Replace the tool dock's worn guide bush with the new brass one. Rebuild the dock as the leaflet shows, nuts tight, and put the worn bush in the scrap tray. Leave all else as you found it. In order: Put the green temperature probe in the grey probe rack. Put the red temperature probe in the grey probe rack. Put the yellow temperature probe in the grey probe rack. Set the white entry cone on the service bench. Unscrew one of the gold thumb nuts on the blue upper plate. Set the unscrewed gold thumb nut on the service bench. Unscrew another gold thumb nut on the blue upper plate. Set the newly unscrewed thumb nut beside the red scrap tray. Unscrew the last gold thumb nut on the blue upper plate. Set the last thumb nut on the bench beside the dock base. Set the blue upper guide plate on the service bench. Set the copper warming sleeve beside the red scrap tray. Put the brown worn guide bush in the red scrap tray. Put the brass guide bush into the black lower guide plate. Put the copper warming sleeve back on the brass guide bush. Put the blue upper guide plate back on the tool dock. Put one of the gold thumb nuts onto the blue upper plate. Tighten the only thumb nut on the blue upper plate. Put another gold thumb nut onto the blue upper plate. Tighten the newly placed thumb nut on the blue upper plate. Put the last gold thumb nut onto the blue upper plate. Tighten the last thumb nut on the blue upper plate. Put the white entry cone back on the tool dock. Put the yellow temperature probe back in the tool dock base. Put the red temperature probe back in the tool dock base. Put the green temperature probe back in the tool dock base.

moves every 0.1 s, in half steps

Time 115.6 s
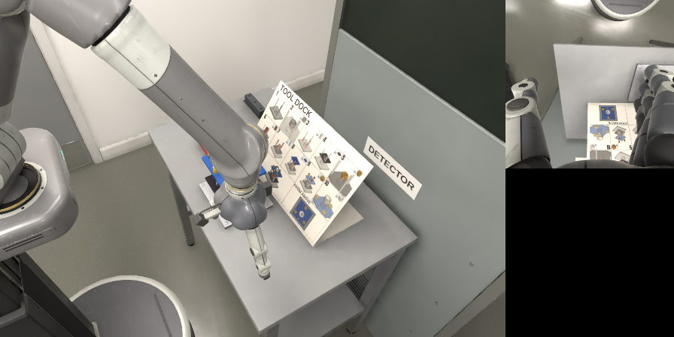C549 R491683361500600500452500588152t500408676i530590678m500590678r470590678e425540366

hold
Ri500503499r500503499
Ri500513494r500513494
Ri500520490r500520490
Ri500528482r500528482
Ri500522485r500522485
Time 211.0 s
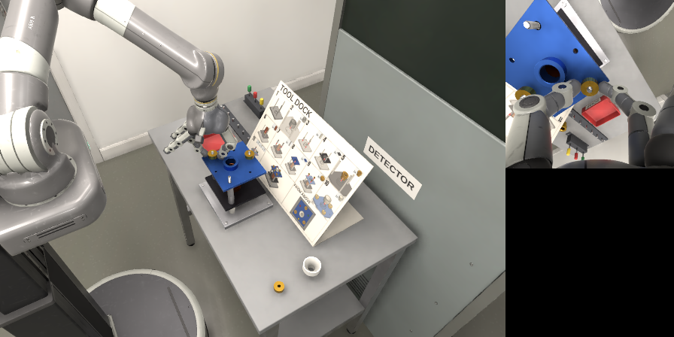C549 R467698441500600500402500521025t500475676i530625657m500523678r470625657e381588466

Rt500500501m500498499
Rt500513495i500497502m500478491r500497502
Rt500525489i500494505m500460480r500494505
Rt500530485i500492507m500454474r500492507
Rt500528487i500492506m500457476r500492506
Ri500492506m500458478r500492506
Rt500526489i500492506m500460479r500492506
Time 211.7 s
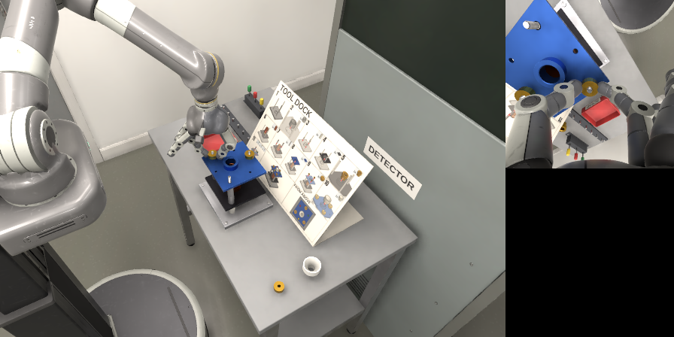C549 R467699441500600500402500521020t500477675i530613666m500520677r470613666e381588466

Rt500525489i500492505r500492505
Ri500492505m500461480r500492505
Rt500524490i500493504m500462481r500493504
Ri500493504r500492504
R501498501i500493504m500463481r500493504
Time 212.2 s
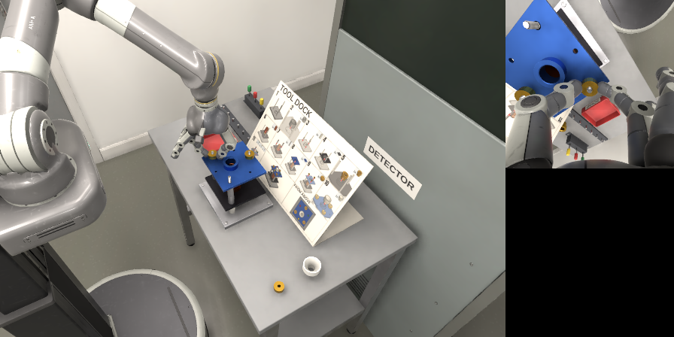C549 R467699441500600500402500521020t500477675i530603673m500521677r470602673e381588466

R501496501r500493503
Rt500523490i500496502r500494503
Rm500463482
hold
Ri500503498m500464482r500502499
Ri500517489r500518490
Ri500520487r500520488
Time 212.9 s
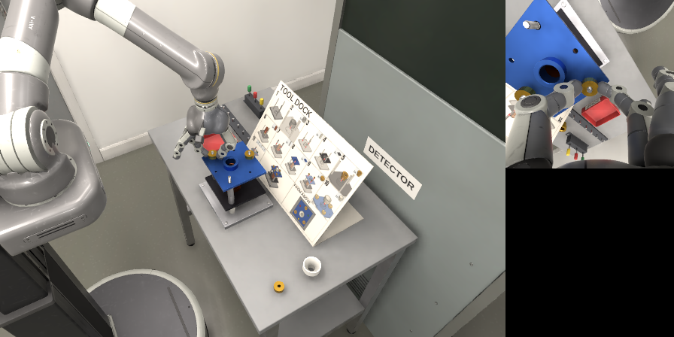C549 R467699441500600500402500521020t500477675i530599675m500521677r470596676e381588466

Ri500520487r500520487
Ri500515489r500518486
Ri500510492
hold
hold
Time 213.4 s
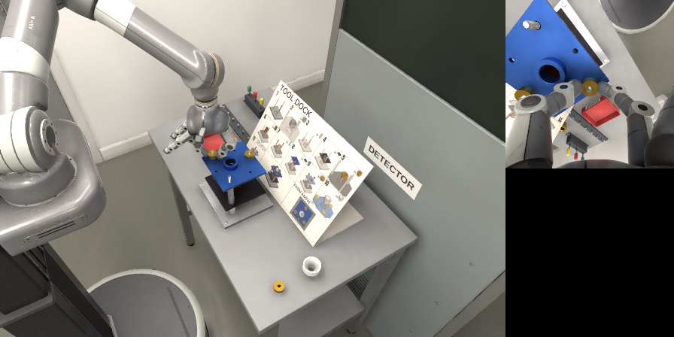C549 R467699441500600500402500521020t500477675i530626656m500521677r470626656e381588466

hold
hold
R501498501500454500500
R503498500500410500500e515458483
R501498499500394500500
R501496499499390499500
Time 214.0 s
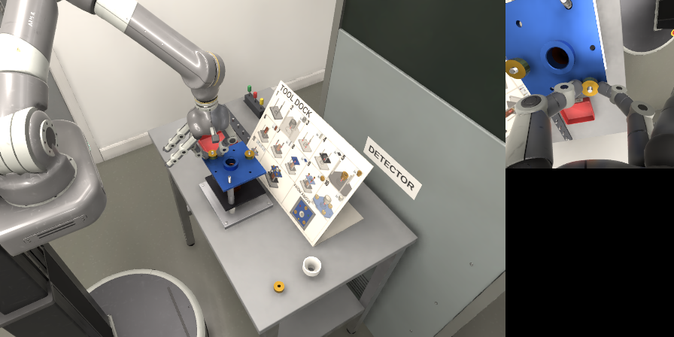C549 R467699441499600500405499467019t500478675i530626656m500521677r470626656e384581463

R501498499501388499500
R503498497501390499500
R503498497500390500500
R501498499500390500500
R503498500500388500500
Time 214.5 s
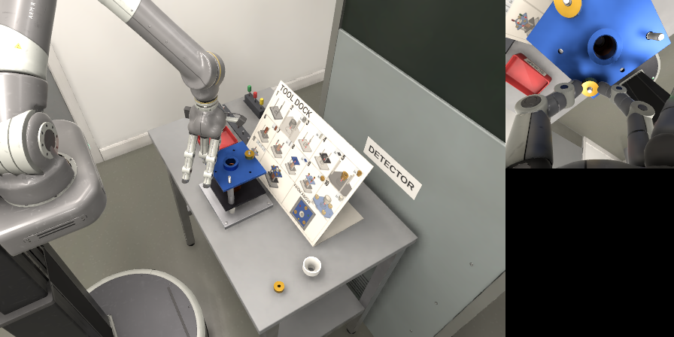C549 R467699441499600500483500401019t500478675i530626656m500520677r470626656e393565454

R503498500500386500500e532454461
R503498500501386499500
R503498500501384499500
R503498500500384500500
R503498500500384500500
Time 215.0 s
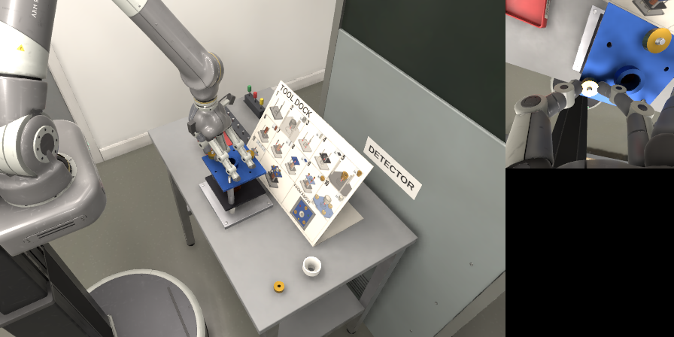C549 R467698441500600500581500441019t500477675i530626656m500520677r470626656e404553442

R503498500500384500500e537472457
R503498500501386501500
R503498500501384501500
R501498501500384500500
R501498501500386500500e529484464
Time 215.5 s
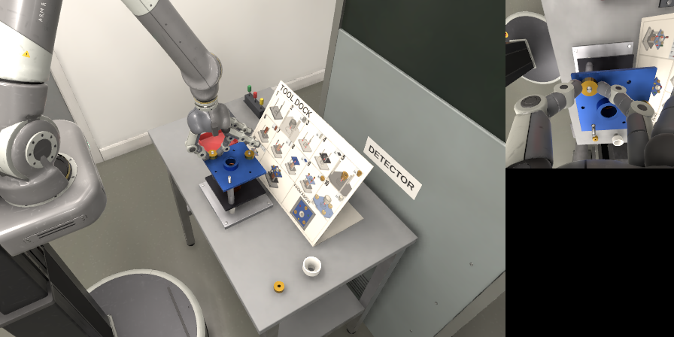C549 R467698441500600500588500547019t500477675i530626656m500520677r470626656e414547430

R501498501500386500500
R501498501500384500500
R501498501499384501500
R500498500499384501500e528492468
R500498500501384501500
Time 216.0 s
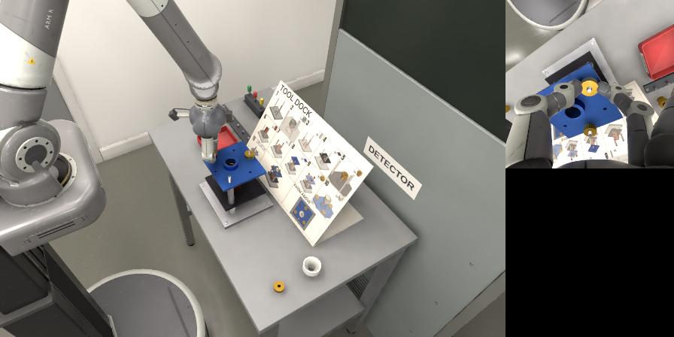C549 R467698441500600500497500600019t500477675i530626656m500520677r470626656e422544420

R500498500501384501500
R500498500500386500500e521498472
R500498500500384500500
R501498499500384500500
R501498499500384500500
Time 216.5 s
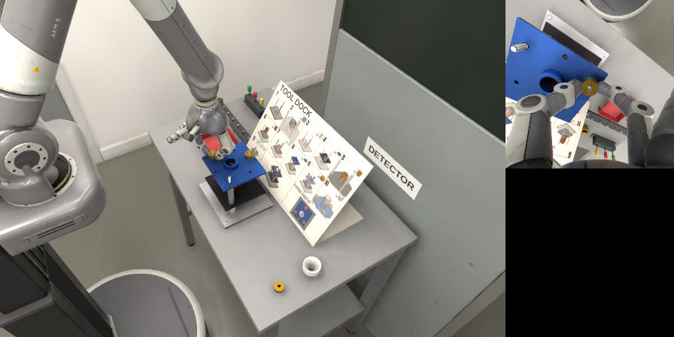C549 R467698441500600501409500541019t500477675i530626656m500520677r470626656e429543411

R501498499499386499500
R501498499499412499500
R501498499500458500500
hold
hold
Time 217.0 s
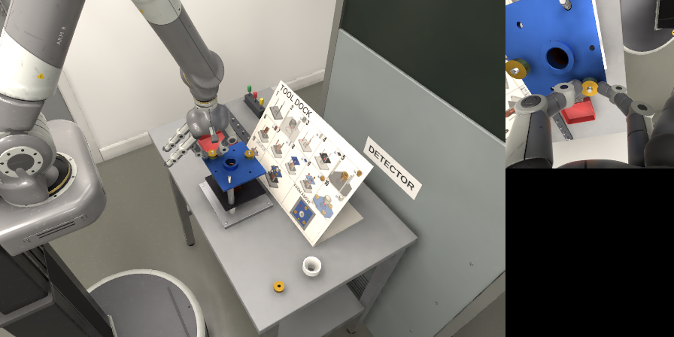C549 R467698441500600500402500478019t500477675i530626656m500520677r470626656e434543406

R503496500t500517493m500472488
Rt500506498m500490497
R501494499t500499500m500501500
R501494499500508500500t500498500m500501500
R500490500500548500500t500496500m500502499e478494515
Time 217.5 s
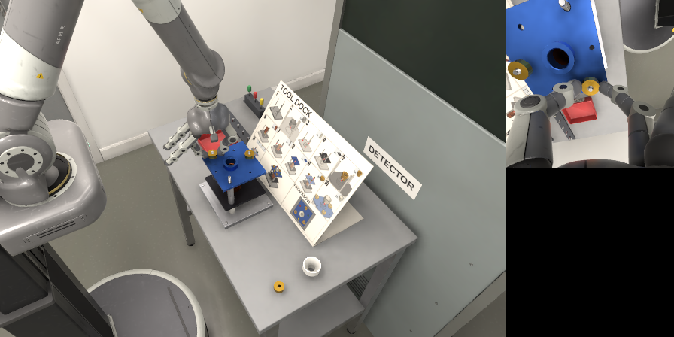C549 R467697441500600500401500486024t500476675i530626656m500524679r470626656e433543405

R500486500500590500500t500496500m500502499
R499488501499608501500t500497500
R499494499499612501500t500499500m500501499
R500496500500610500500t500499500i500499501m500502500r500499501
R500498500500610500500t500498501
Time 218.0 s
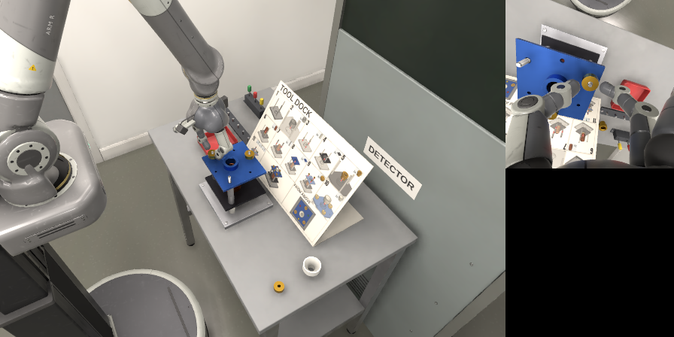C549 R467695441500600501437500578030t500473675i530626656m500526677r470626656e425541412

R500500500499610501500
R500500500499608501500m500501501r500499501e472506537
R500500500500608500500
R497500500499610499500t500499500
R499500499499610499500
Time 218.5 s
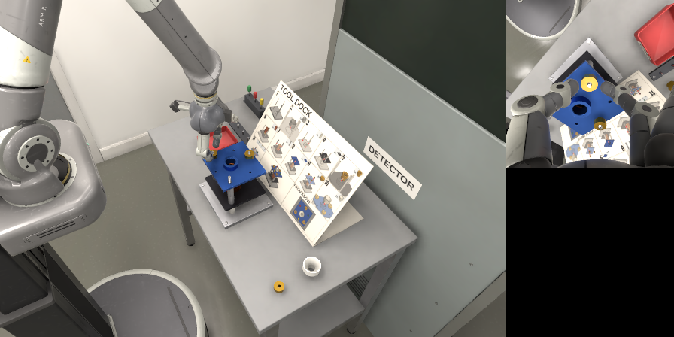C549 R467695441500600500538500592033t500471676i530625657m500527678r470625657e418543420

R500500500500610500500
R500500500500608500500
R501500499500608500500e471514539
R500500500500608500500
R500500500500610500500
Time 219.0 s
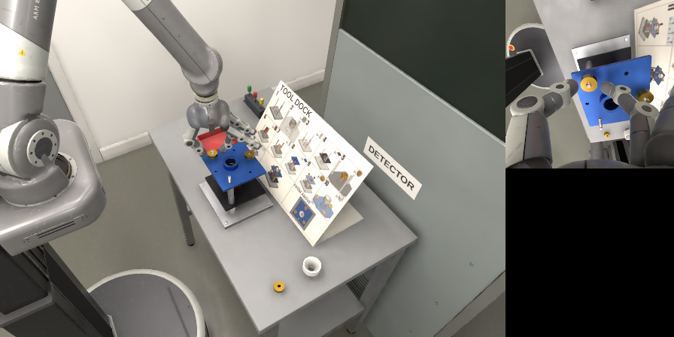C549 R467695441500600500599500512033t500470676i530625657m500527678r470625657e411546430

R500500500500610500500
R499502499500608500500
R500500500500608500500e460530545
R500500500500610500500
R500500500499610499500
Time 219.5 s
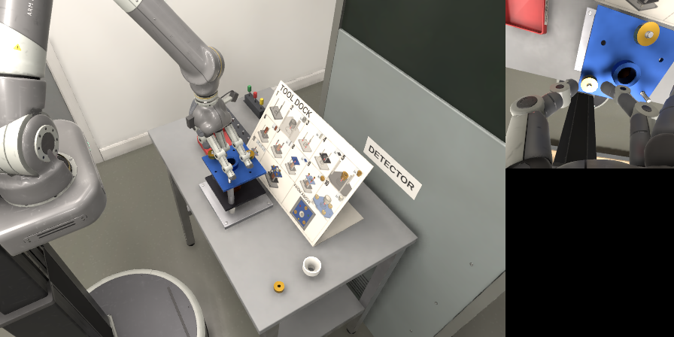C549 R467695441500600500558500419033t500470676i530625657m500527678r470625657e401553442

R499500499499610499500
R499500499500608500500
R500502500500608500500
R500502500500610500500
R500500500500610500500
